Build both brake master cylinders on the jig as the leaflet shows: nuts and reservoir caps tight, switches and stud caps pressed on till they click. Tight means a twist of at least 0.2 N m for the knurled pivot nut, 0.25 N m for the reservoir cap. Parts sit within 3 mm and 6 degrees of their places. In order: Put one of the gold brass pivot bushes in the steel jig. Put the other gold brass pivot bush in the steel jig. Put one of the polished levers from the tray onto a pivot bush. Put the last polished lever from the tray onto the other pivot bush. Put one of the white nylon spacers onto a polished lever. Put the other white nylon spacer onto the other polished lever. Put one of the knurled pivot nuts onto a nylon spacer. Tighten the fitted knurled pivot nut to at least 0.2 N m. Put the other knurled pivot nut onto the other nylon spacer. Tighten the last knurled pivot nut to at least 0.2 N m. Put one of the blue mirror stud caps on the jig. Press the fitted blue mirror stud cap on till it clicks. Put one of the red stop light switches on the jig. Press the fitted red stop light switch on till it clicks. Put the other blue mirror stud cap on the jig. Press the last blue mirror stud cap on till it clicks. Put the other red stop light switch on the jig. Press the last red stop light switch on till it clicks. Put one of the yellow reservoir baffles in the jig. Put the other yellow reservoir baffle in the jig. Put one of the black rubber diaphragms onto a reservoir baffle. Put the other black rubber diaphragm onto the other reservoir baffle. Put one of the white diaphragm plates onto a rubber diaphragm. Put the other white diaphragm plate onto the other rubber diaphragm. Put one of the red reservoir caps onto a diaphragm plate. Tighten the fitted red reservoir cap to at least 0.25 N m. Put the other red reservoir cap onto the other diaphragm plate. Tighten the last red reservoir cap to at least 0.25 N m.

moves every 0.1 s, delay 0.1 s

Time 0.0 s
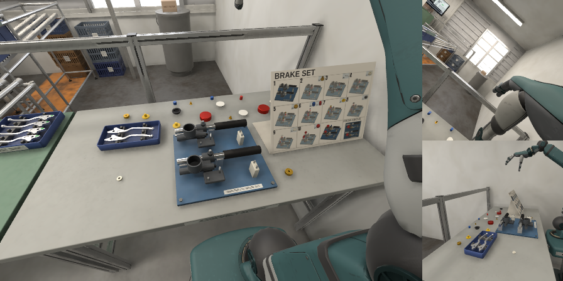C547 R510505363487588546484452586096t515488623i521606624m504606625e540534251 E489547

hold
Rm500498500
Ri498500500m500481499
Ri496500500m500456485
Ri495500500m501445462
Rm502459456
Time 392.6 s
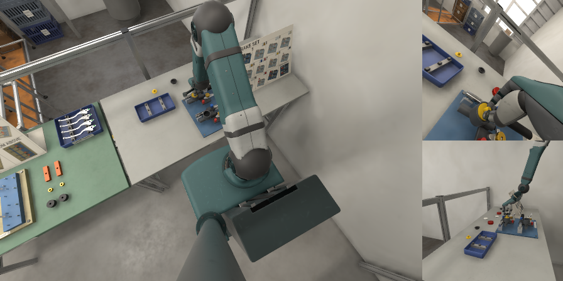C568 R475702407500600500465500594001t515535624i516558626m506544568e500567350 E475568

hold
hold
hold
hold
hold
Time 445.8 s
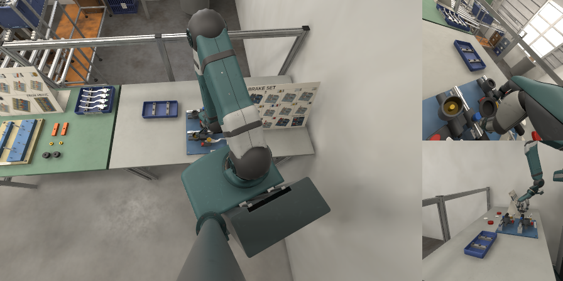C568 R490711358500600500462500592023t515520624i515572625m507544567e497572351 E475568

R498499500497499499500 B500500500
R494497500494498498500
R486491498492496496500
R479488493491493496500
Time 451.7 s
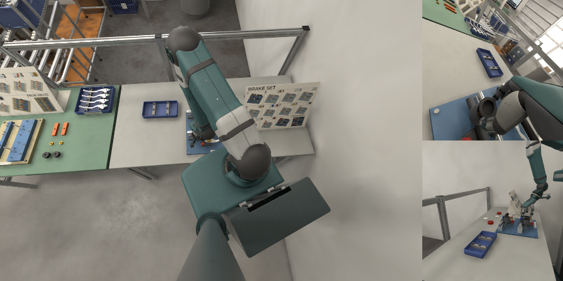C568 R478718348501600498445503584022t515521624i515572626m507544567e483580348 E475568

R503503500500501500500
R502504500
R501504500
R500503501
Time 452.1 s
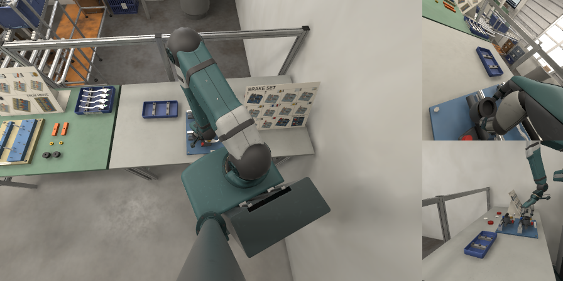C568 R479719348501600498446503584022t515521624i515572626m507544567e483581348 E475568

R500504501
R500505500
R500500500
hold
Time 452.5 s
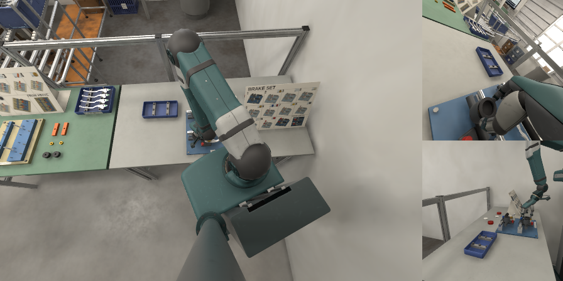C568 R479719348501600498446502584023t515520624i515571625m507544567e483582349 E475568

R500500500t499506499
hold
hold
hold
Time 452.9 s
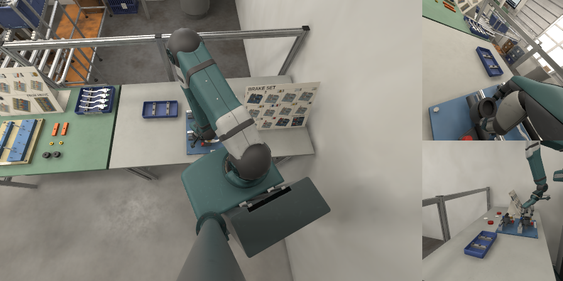C568 R479719348501600498446503584022t514520624i515571625m507544567e483581349 E475568

R501498500
R501497500
R500497500
Rt501506500
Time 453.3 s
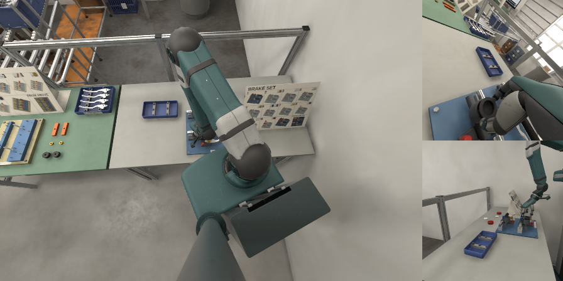C568 R479718348501600498446503584022t514520624i515571626m507544567e483580348 E475568

hold
hold
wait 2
R499501501
R499502501
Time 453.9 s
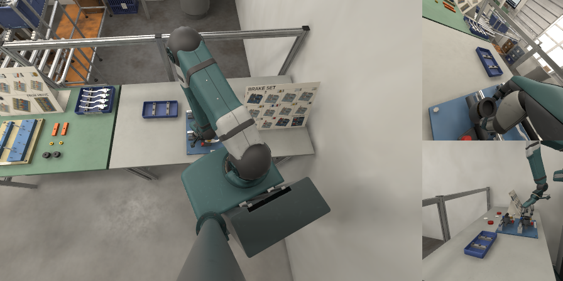C568 R479718348501600498446503584022t514521625i515572626m507544567e483580348 E475568

R500503500
R500504500
R500504500
R500504500
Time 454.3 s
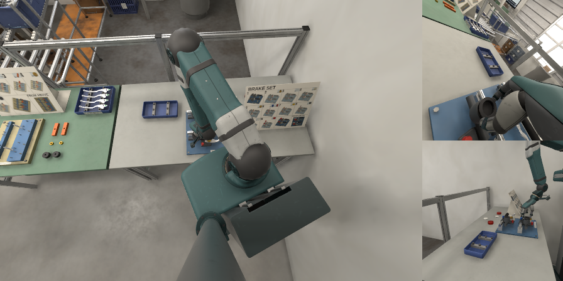C568 R478720348501600498446503584022t514521625i515571625m507544567e483582349 E475568

R500500500
hold
hold
hold
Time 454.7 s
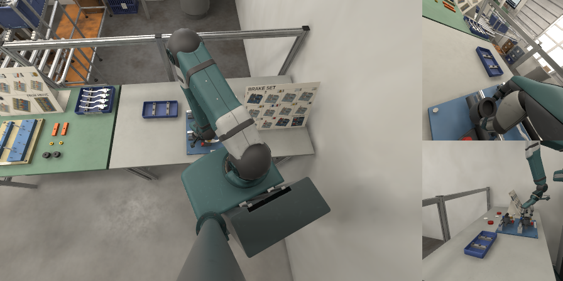C568 R478720348501600498446503584022t514521625i515572626m507544567e483582349 E475568

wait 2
R500498499499500499500
R500496499
Rt502505499
R500498500
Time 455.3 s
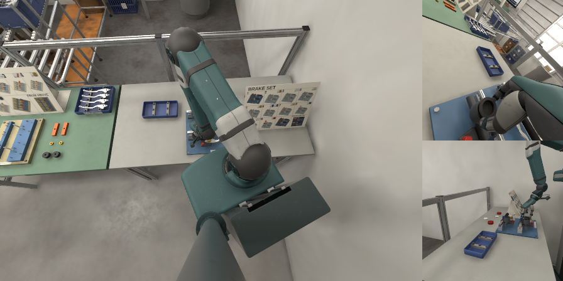C568 R479719348502600497446504584022t515521625i515572626m507544567e483580348 E475568

hold
hold
hold
hold
R500502500
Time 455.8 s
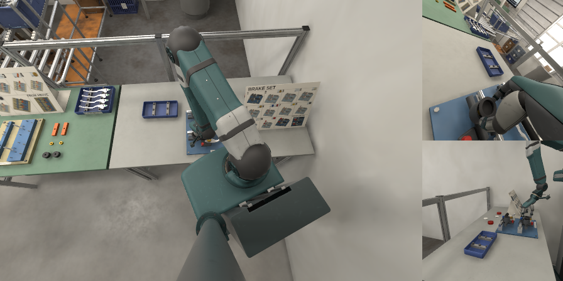C568 R479718348502600497446504584022t516521624i515572626m507544567e483580348 E475568

R500503500
R500503500
R500503499
R500504499t499505499
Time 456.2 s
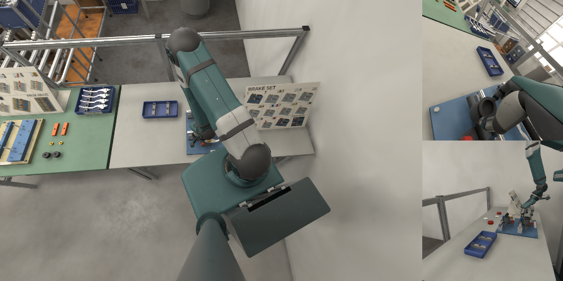C568 R478720348502600497446503584022t516521624i515571625m507544567e483581348 E475568

R500500500
hold
hold
R500500500500500500500
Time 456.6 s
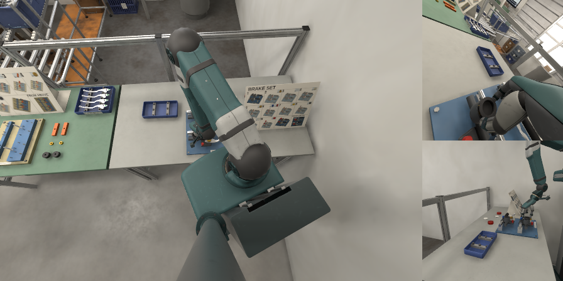C568 R478719348502600497446504584022t515521624i515572625m507544567e483581348 E475568

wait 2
R500498499
R500496499
R500497500
R501498501
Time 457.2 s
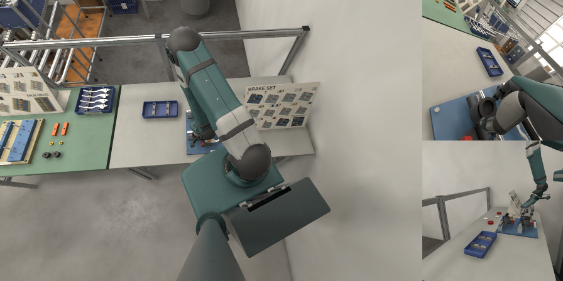C568 R478718348502600497446504584022t515521624i515572626m507544567e483580348 E475568

hold
R500500501
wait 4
R499501501
R498503501
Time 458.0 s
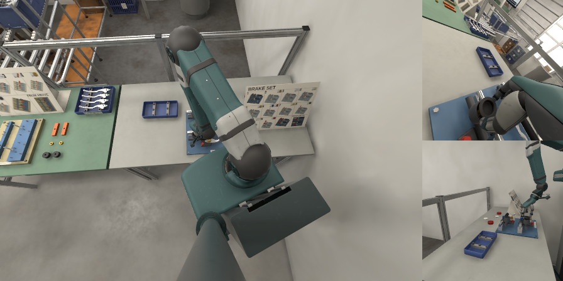C568 R478718348502600497446504584022t515521624i515572626m507544567e483580348 E475568

R499504501
R500504500
R500504500
R500504500
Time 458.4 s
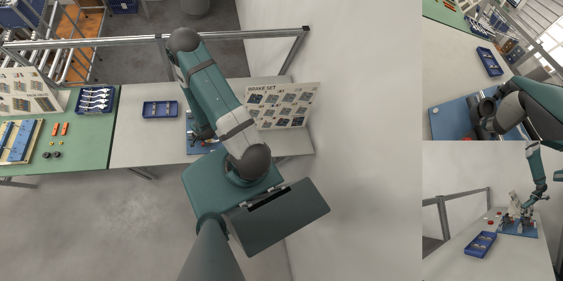C568 R478720348502600497446504584022t515521624i515572625m507544567e482582348 E475568

R500505500
R500500500
hold
R500500500
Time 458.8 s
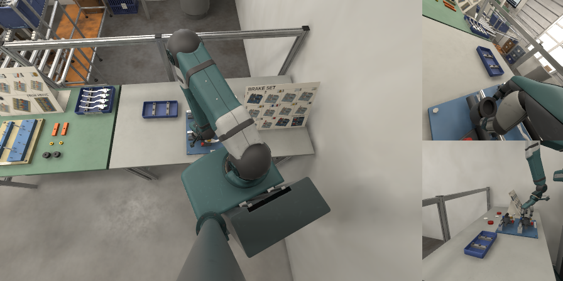C568 R478720349502600497446504584022t515521624i515572626m507544567e482582348 E475568

hold
hold
hold
R500497500
R501494499
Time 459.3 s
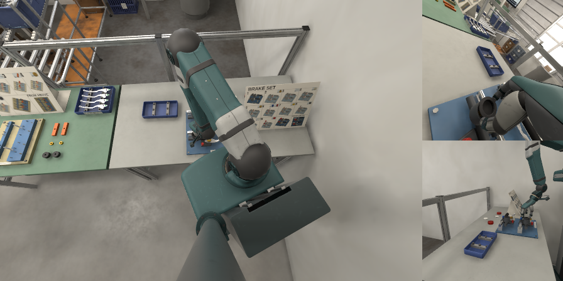C568 R478720349502600497446504584022t515521624i515572626m507544567e483581348 E475568

R501495499
hold
hold
hold
hold
